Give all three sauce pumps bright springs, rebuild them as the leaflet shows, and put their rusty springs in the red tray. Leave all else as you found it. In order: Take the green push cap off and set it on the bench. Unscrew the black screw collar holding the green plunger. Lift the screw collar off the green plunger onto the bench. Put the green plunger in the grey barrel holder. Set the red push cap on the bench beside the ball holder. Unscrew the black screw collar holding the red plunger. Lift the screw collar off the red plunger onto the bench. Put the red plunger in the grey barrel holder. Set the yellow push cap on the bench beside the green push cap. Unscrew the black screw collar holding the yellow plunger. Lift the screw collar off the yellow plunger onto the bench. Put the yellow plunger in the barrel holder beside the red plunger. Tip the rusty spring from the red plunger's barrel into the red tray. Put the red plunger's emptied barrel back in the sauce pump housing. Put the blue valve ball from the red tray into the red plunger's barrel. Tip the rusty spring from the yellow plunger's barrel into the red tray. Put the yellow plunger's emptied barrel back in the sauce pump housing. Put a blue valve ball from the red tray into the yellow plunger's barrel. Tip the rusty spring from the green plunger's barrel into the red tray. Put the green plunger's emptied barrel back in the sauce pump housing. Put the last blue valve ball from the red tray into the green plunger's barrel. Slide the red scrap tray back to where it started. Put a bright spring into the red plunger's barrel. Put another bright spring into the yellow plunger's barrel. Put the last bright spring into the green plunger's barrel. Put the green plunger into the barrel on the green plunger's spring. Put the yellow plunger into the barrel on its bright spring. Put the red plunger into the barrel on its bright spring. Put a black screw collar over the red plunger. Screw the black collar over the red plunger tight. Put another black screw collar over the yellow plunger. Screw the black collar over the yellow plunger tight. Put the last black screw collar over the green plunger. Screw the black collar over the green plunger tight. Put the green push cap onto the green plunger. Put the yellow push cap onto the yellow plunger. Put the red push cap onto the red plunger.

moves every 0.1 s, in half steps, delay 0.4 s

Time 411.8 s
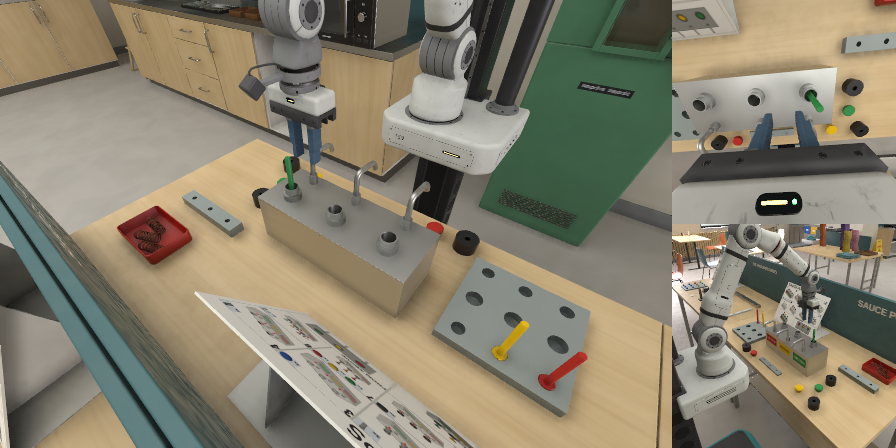C545 R490579370503600498424504565032e541469429

R581506433
R582504431
R584504430
R584506432
R583504432
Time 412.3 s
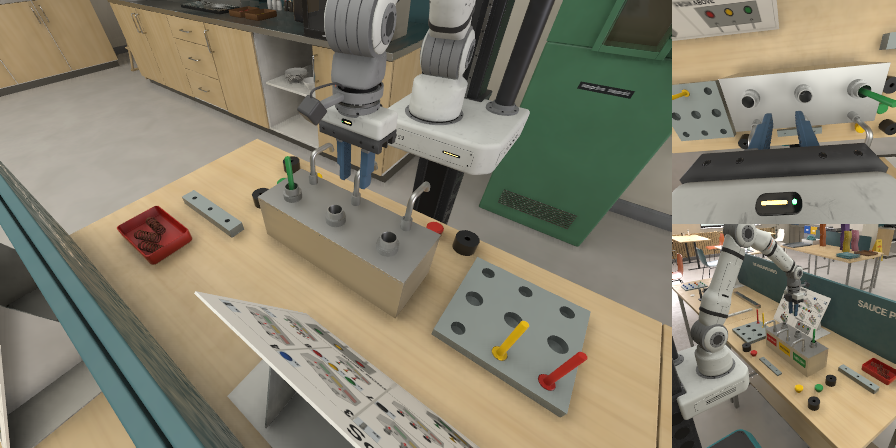C545 R512580352503600498424503565032e549470420

R581502433
R581502433
R579506434
R577514435
R574524437
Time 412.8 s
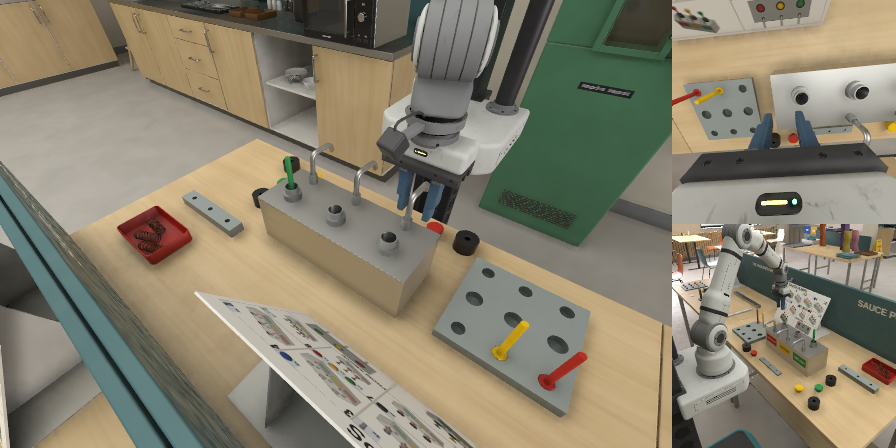C545 R535581333503600498424503565032e556475410

R573536440
R571546440
R566554445
R558560451
R542558464
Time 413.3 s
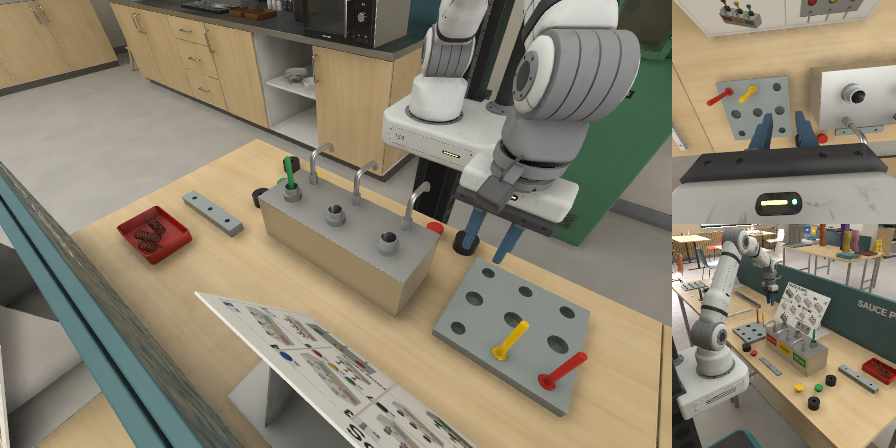C545 R553585317503600498424503565032e563481400

R529556477
R516556488
R506558495
R500554500
R498548501
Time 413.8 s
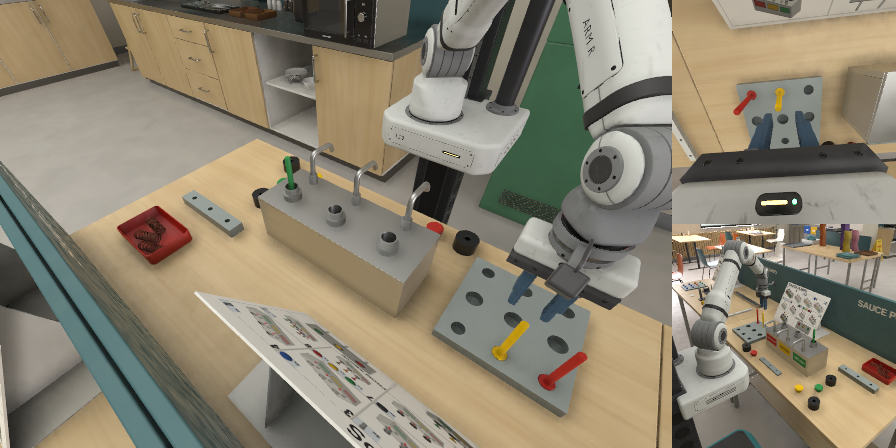C545 R568600304503600498424503565032e570495386

R498536501
R499526503
R499514503
hold
R500498500
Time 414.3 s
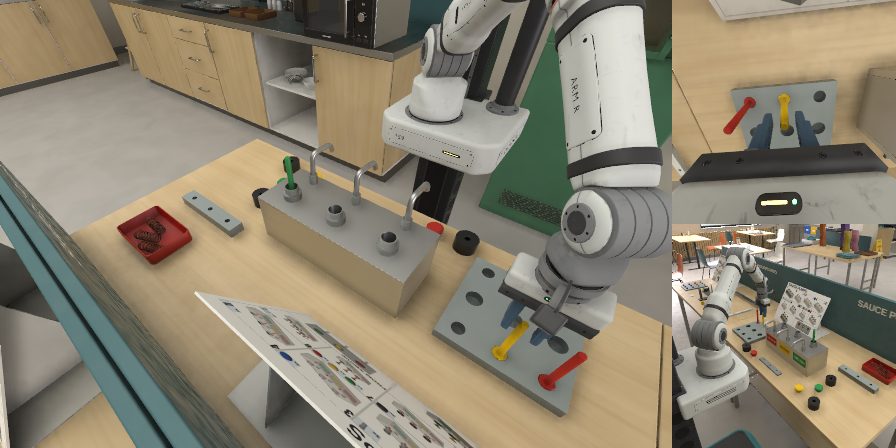C545 R570615303503600498424504565032e571502380

hold
R500498500500500500468
R502500499
hold
hold
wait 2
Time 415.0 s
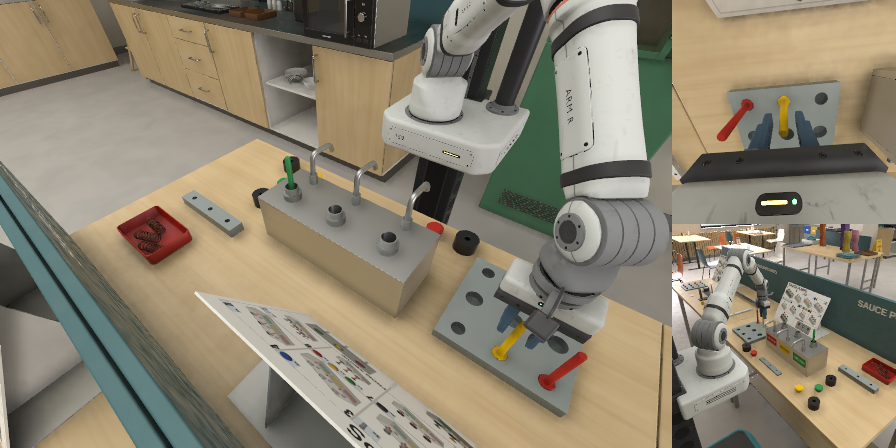C545 R570617303503600498424504565027e571504379

hold
hold
R501486502
R503472501
R503466501
R501464502
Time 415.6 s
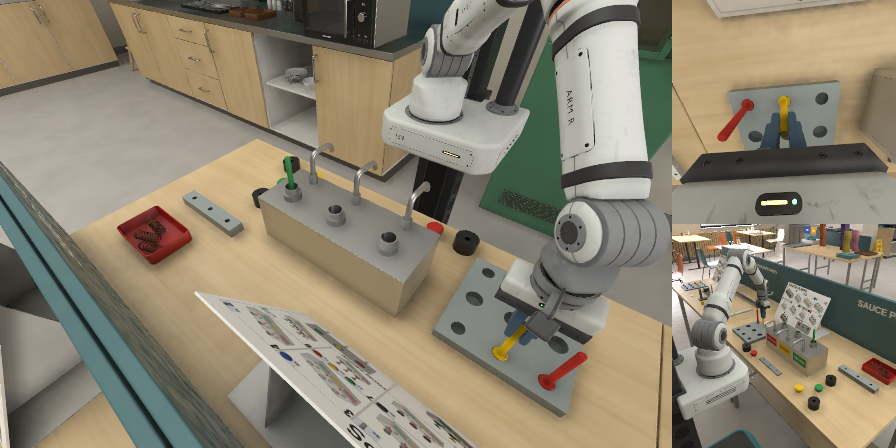C545 R570618303503600498424504565011e571504379

R498452501
R493438504
R481430516
R469424527
R452426542
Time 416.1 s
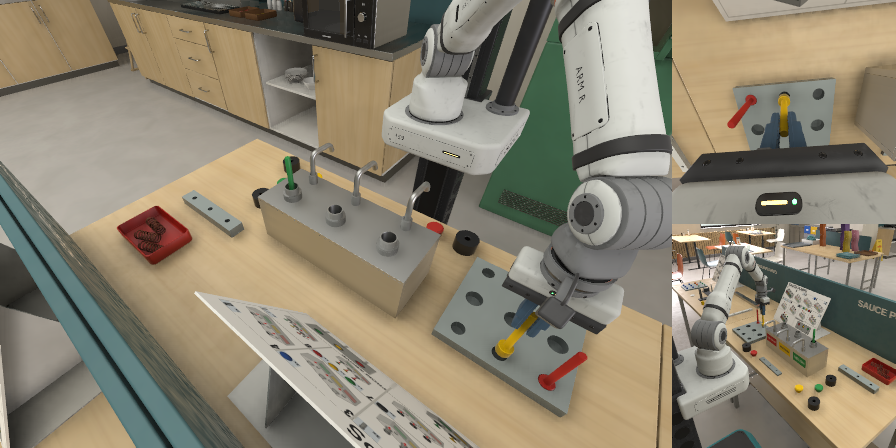C545 R570608304503600497424504565011e571499382

R439434552
R431440559
R432442561
R431444559
R430448557
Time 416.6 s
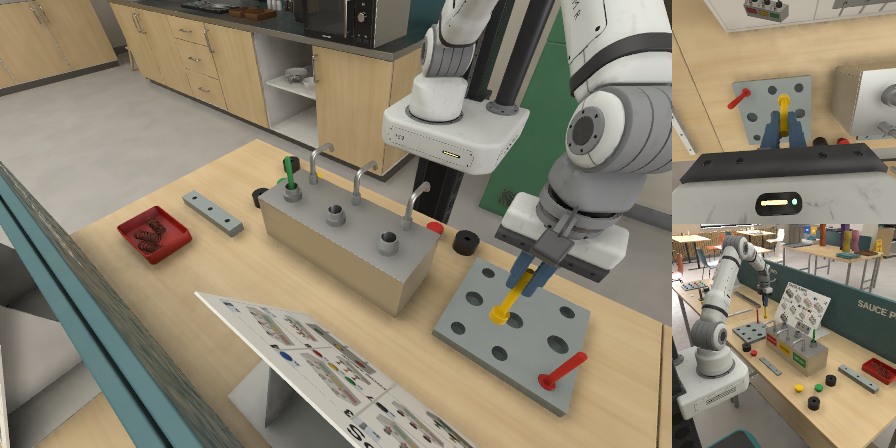C545 R560589312503600497424504564011e566486394

R426462559
R424478562
R422490563
R420496564
R417500568
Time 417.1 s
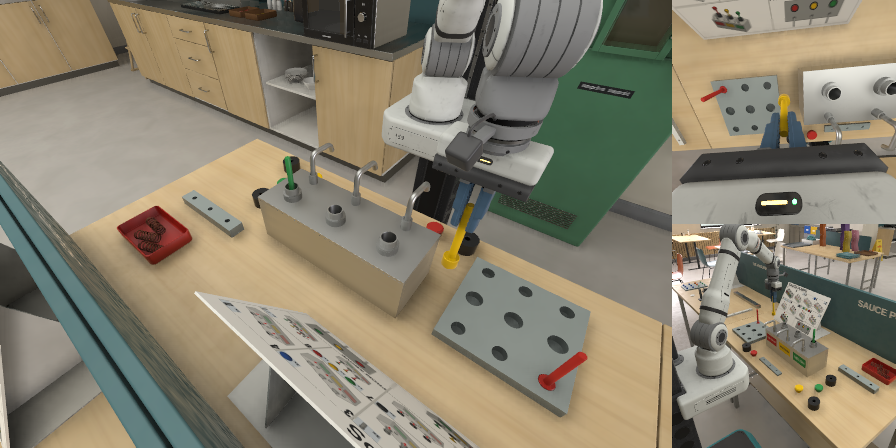C545 R543576326503600497424505564011e560476407

R417498572
R416496573
R416494568
R423496560
R434498551
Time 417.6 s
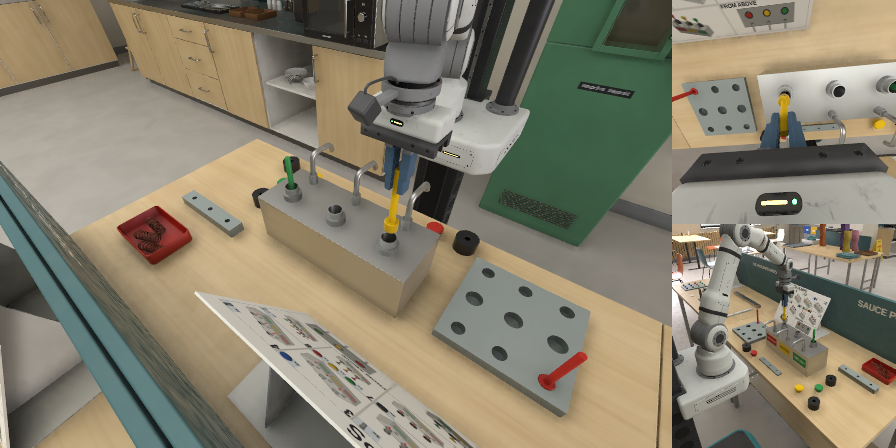C545 R521574344504600497424505564011e553470418

R455504536
R475510521
R489514510
R497516504
R501518502
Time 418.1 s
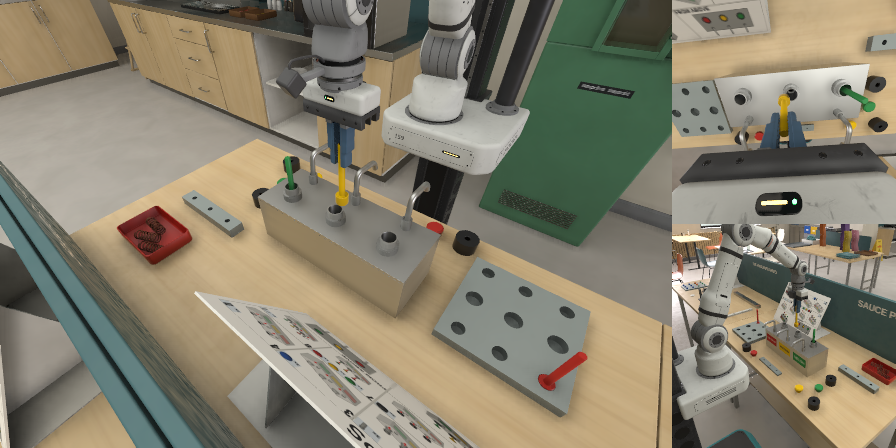C545 R500574361504600497424505565011e546468427

R503516501
R503510501
hold
hold
hold
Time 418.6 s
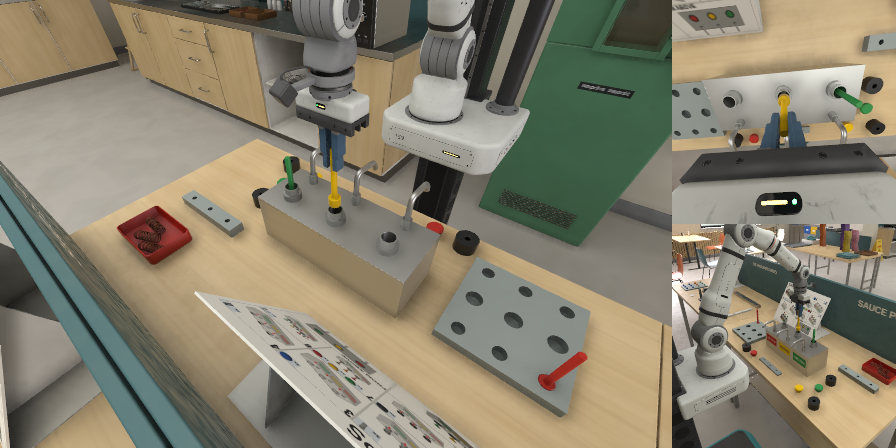C545 R499578363503600498424504565011e544469426

R499502498
R497506499
R497510499
R500512500
R502512499
R502510499
hold
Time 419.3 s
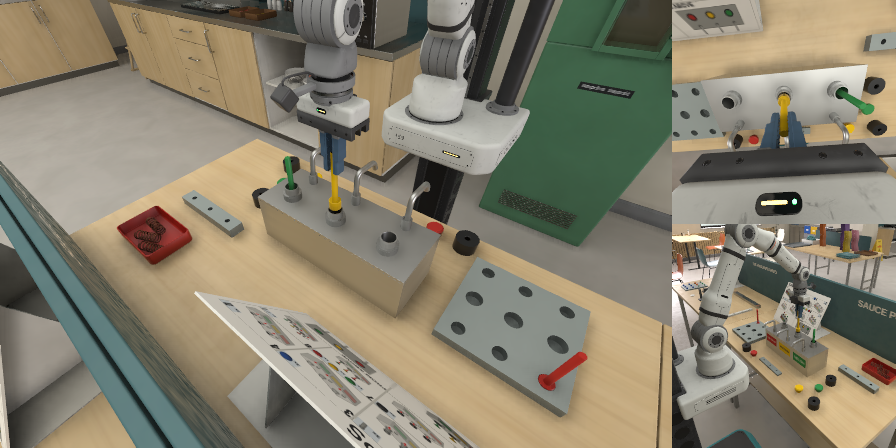C545 R498580363503600498424504565011e544469426

hold
hold
R500512500
R502526499
R502534499
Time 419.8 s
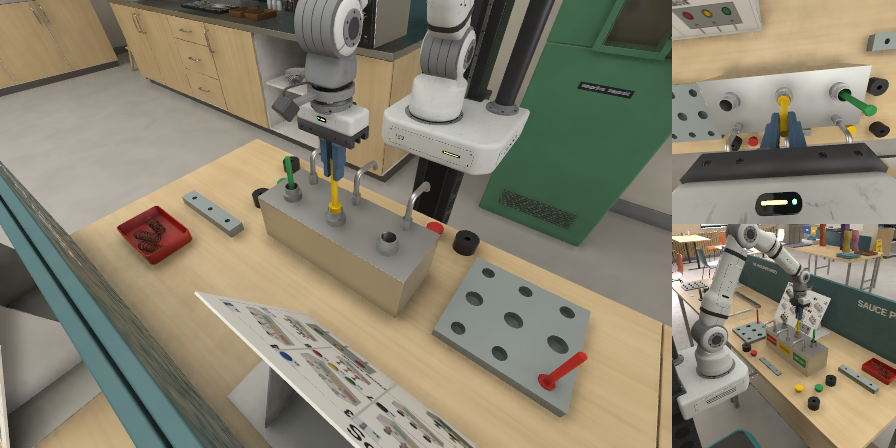C545 R499582363503600498424504565011e543470425

R500534500
R500530500
R500524500
R501518502
R501514502
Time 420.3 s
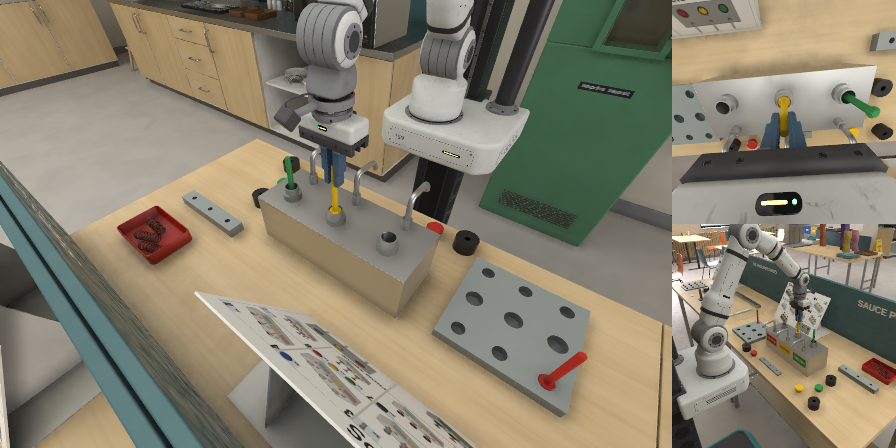C545 R499588362503600498424504565011e541472422

hold
R501502502
hold
hold
R500500500500500500521
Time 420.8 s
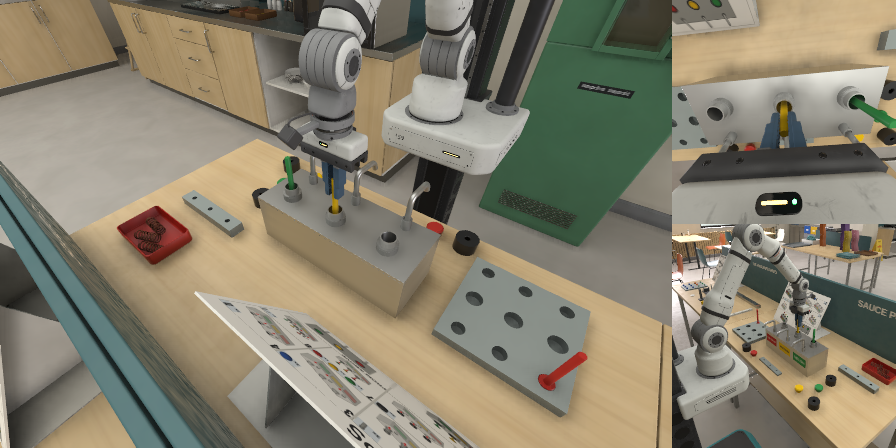C545 R499593363503600498424504565011e540473420

hold
hold
hold
hold
hold
hold
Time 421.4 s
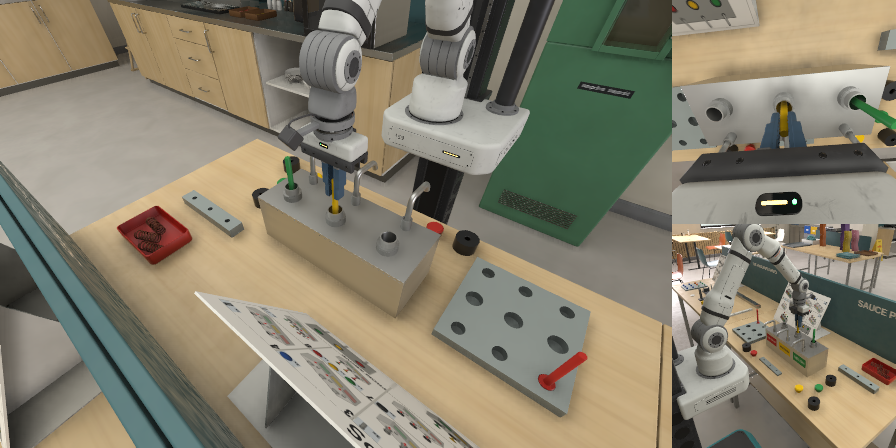C545 R499593363503600497424504565014e540473420

hold
R500480500
R500460500
R502444499
R508440494
R530456474
